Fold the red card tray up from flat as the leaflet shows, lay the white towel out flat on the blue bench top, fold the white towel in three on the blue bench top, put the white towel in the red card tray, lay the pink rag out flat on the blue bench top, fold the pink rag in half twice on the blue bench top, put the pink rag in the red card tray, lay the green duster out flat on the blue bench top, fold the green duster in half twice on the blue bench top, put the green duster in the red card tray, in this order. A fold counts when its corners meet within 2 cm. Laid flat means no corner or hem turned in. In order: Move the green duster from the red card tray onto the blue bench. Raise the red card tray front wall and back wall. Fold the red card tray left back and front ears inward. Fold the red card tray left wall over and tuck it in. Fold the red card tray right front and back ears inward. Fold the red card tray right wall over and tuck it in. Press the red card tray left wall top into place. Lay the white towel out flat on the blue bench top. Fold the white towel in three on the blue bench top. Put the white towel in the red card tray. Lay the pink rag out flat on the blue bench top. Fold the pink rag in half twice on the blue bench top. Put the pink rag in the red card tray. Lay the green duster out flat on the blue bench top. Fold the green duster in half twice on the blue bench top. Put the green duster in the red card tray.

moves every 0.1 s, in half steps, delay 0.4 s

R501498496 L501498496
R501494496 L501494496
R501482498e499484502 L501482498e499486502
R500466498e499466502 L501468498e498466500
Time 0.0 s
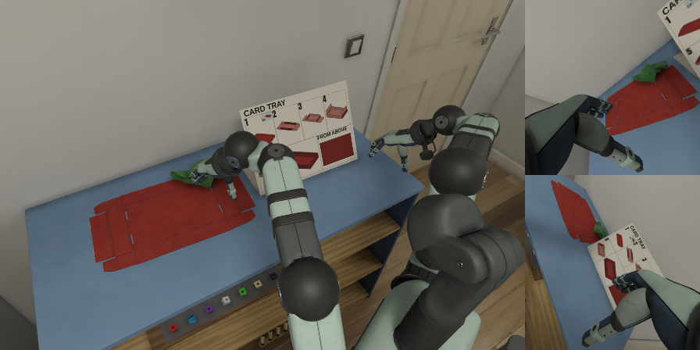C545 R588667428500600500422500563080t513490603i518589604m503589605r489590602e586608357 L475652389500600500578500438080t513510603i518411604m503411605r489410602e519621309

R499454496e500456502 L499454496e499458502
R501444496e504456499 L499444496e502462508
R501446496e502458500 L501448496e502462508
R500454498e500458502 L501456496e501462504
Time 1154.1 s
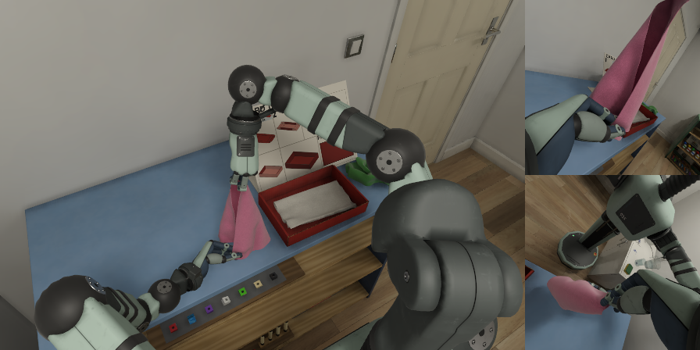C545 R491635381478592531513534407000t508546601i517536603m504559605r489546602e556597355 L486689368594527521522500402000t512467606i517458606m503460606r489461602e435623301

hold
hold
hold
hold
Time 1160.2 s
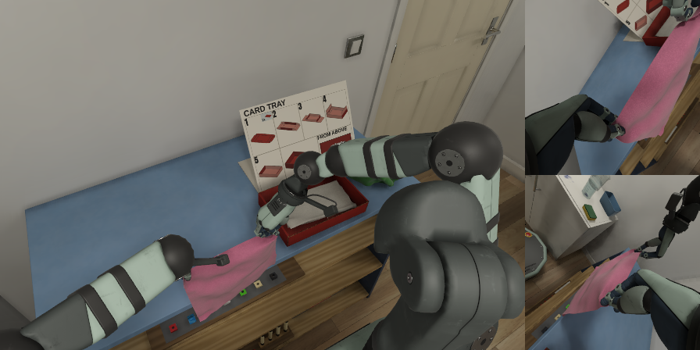C545 R509674372505598519414514450000t508546601i517537604m504559605r489546602e572584342 L460677345505599487537486408000t513466605i519457606m503461606r489461602e436601273

hold
hold
hold
R500498498
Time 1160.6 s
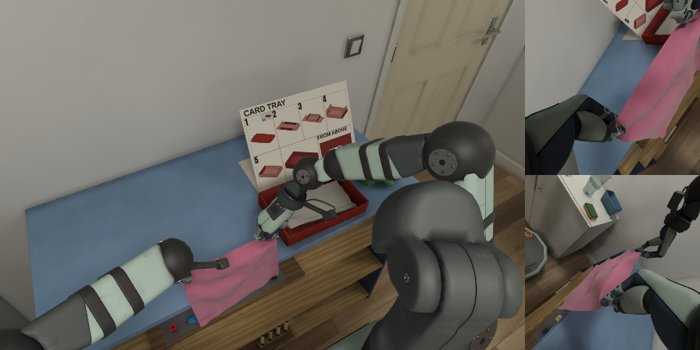C545 R509676372505598519414514450000t508546601i517537604m504559605r489546602e572584342 L460679345505599487537486408000t513466605i519457606m503461606r489461602e436601274

hold
hold
hold
R496502516501502504500 L493504514498500500500
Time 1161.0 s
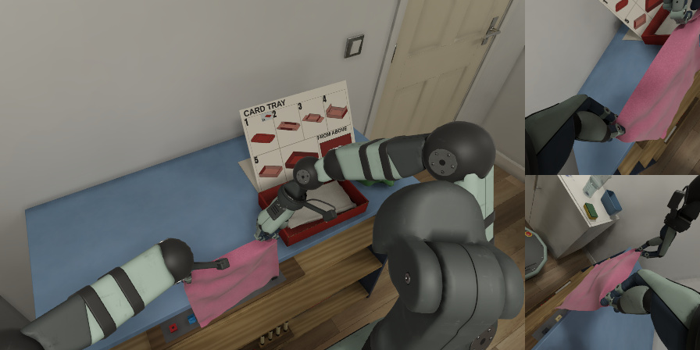C545 R508676372505598519414514450000t508546601i517537604m504559605r489546602e572584342 L460679345506599487537486408000t513466605i519457606m503461606r489461602e436601274

R487504530502504508500 L485508531
R485508539502506510500 L481510538498500499500
R489510538502506508500 L481510538498500499500
R488510534502506508500 L482510535498500499500
R486510534504506509500 L482512533498500499500
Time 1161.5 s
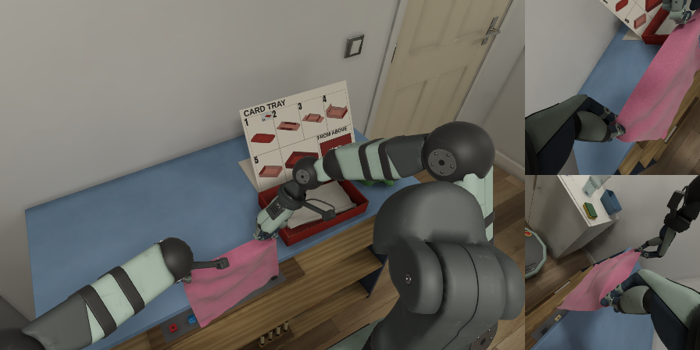C545 R507676374503598520414513451000t508546601i517537604m504559605r489546602e571585345 L459679347505599487537486408000t513466605i519457606m503461606r489461602e436602277

R486514534506502507500 L482516535
R482520535507500504500 L483518537498500500500
R478524536509500504500 L481520540498500500500
R479524538509500504500 L481522540498500499500
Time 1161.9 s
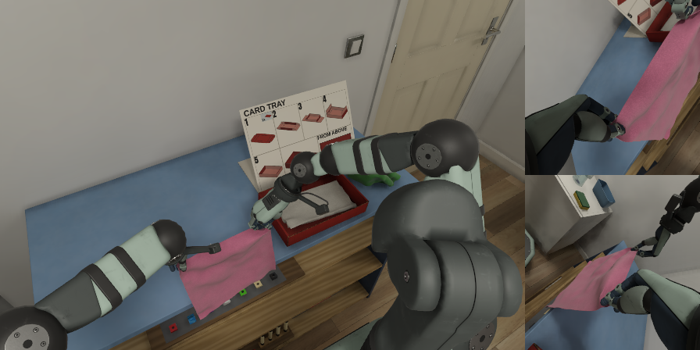C545 R504679382498598521411508455000t508546601i517537604m504559605r489546602e570589350 L454682356507599484536483408000t513466605i519457606m503461606r489461602e437604283

R478522536509500504500 L481522540498500499500
R476522535510500506500 L482520542
R478522536510498506500 L484520541500500500500
R481520538507498504500 L481520540
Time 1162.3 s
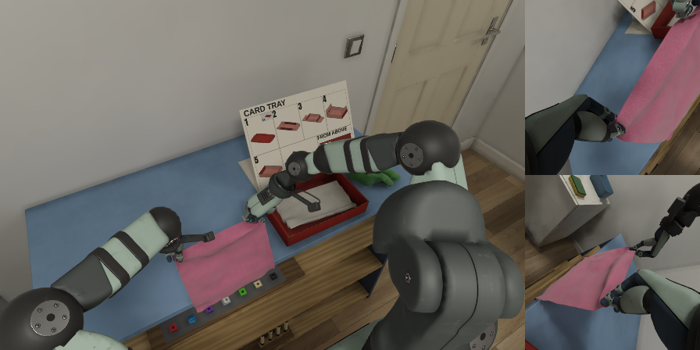C545 R499684391494596527410507456000t508546601i517537604m504559605r489546602e565594355 L450687364507598482536481409000t513466605i519457606m503461606r489461602e438607291

R483520537507500504500 L479520538
R483520537509500504500 L479520538
R483518537509500504500 L480520534
R482516535509500504500 L479518532
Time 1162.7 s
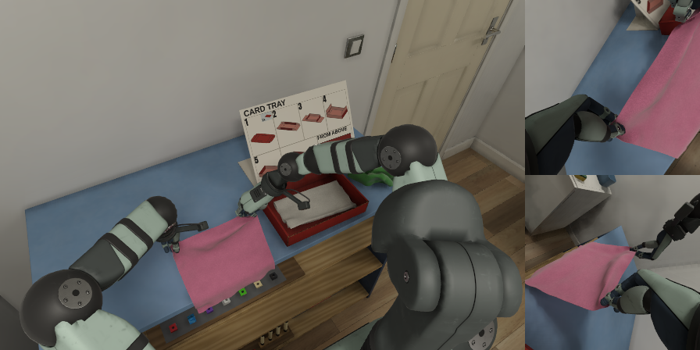C545 R493689400491594533411507456000t508546601i517537604m504559605r489546602e561600360 L446692374508598481536479409000t513466605i519457606m503461606r489461602e440611299

R482514535507500504500 L481512532
R481510538507500504500 L481510532502500501500
R481508538507500504500 L483508531
R483506537505500503500 L485506531504500501500
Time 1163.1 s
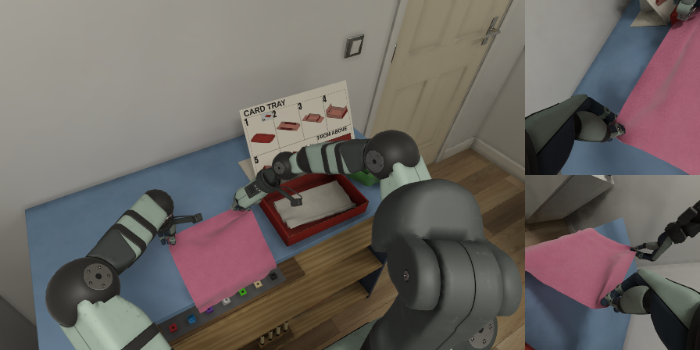C545 R489693409489592538410507456000t508546601i517537604m504559605r489546602e557607365 L441696382508598481536479409000t513466605i519457606m503461606r489461602e442616306

R485506537505498503500 L485506531
R484508533507498502500 L485506529502500501500
R485512529505500503500 L485508529503500503500
R484512527 L485508529
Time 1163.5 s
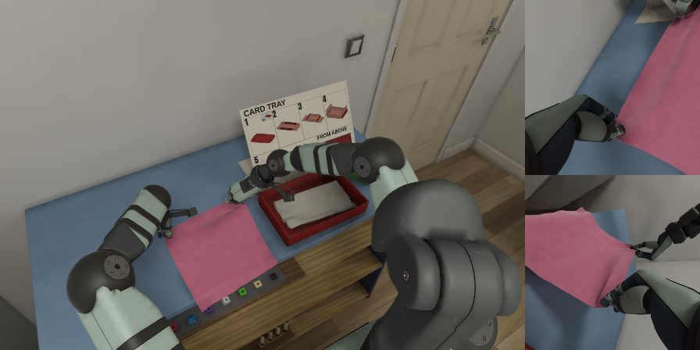C545 R484696418486589543410507456000t508546601i517537604m504559605r489546602e555614368 L436699390508598482536480409000t513466605i519457606m503461606r489461602e445621311

R484510527502500501500 L486508528502500501500
R486510526504500501500 L488508526
R488510519505500503500 L490508519
R491508513 L493510512502500501500
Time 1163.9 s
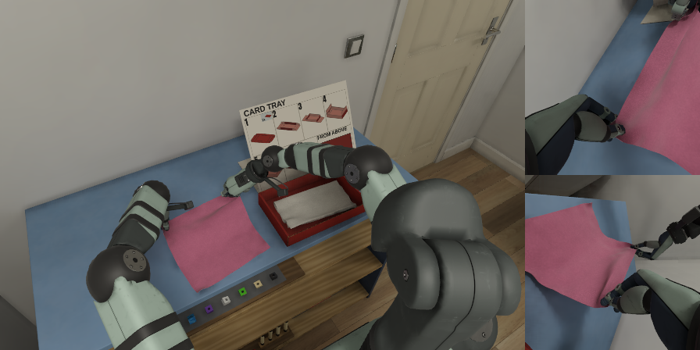C545 R480698425484588545410506456000t508547601i517537604m504559605r489546602e552623372 L432701397506599484536483408000t513466605i519457606m503461606r489461602e449626317

R498508500500500500500 L500512498505500503500
R505508488495500497500 L506512484507500502500
R511506479493502496500 L510508475509498502500e467494477
R515504471491502496500 L515508469507498502500
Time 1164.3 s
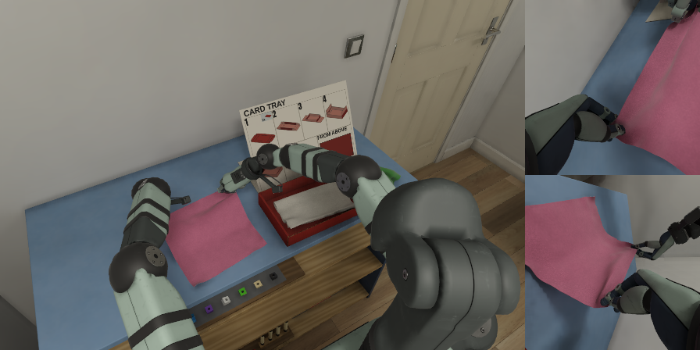C545 R477701431483587547410506456000t508546601i517537604m504559605r489546602e551630373 L429703403506599485536484408000t513466605i519457606m503461606r489461602e453632321

R519504468491500496500 L518506465509500504500
R523504467488500495500 L521504462512500505500
R522500466488500493500 L521502462512500505500
R522500464488502493500 L521502462513500503500
